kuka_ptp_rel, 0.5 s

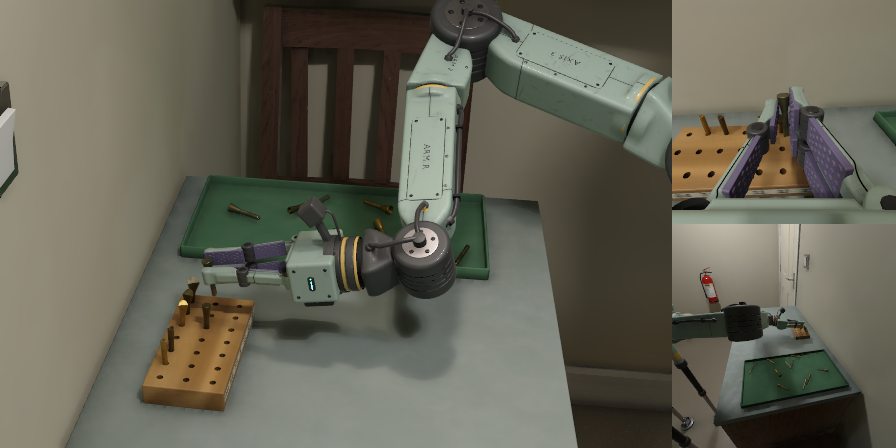R joints 32 103 -112 123 11 -89 -64, 824 145 90, 98 -9 -19, -9 -100 -1, 10. Torso joints 601. Base. Camera 635 1270 790, 4 -87 -49, -100 -7 4

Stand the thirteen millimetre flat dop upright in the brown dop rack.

PTP_REL {A1 0.22, A2 -3.38, A3 -5.05, A4 -0.56, A5 -11.48, A6 0.38, A7 5.46}
GRIP(0.4)
